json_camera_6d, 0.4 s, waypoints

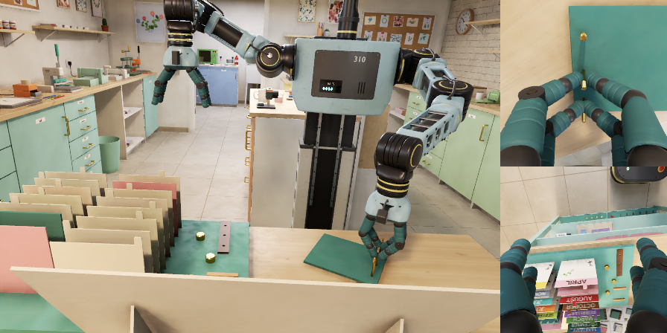R -177 -173 891, -4 94 33, 99 7 -8, 112, tips 19 -66 131, 19 66 131, -19 66 131, -19 -66 131. L 281 178 739, -4 94 33, -86 -20 47, 0, tips 18 8 131, 19 -8 131, -19 -4 129, -19 4 130. Base. Camera 441, 4 -94 -33
{"right": {"position": [-0.177, -0.173, 0.891], "rotation": [0.099, -0.330, 0.939, 0.994, 0.071, -0.080], "gripper": 0.112, "thumb": [0.019, -0.066, 0.131], "index": [0.019, 0.066, 0.131], "middle": [-0.019, 0.066, 0.131], "ring": [-0.019, -0.066, 0.131]}, "left": {"position": [0.281, 0.178, 0.739], "rotation": [-0.514, 0.266, -0.816, -0.857, -0.204, 0.473], "gripper": 0.000, "thumb": [0.018, 0.008, 0.131], "index": [0.019, -0.008, 0.131], "middle": [-0.019, -0.004, 0.129], "ring": [-0.019, 0.004, 0.130]}, "base": [0.000, 0.000, 0.000]}

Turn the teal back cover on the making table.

{"right": {"position": [-0.177, -0.173, 0.891], "rotation": [0.099, -0.329, 0.939, 0.994, 0.072, -0.079], "gripper": 0.112, "thumb": [0.019, -0.066, 0.131], "index": [0.019, 0.066, 0.131], "middle": [-0.019, 0.066, 0.131], "ring": [-0.019, -0.066, 0.131]}, "left": {"position": [0.280, 0.179, 0.736], "rotation": [-0.551, 0.258, -0.794, -0.834, -0.215, 0.509], "gripper": 0.000, "thumb": [0.018, 0.001, 0.128], "index": [0.018, 0.004, 0.126], "middle": [-0.019, 0.004, 0.126], "ring": [-0.019, -0.004, 0.126]}, "base": [0.000, 0.000, 0.000]}
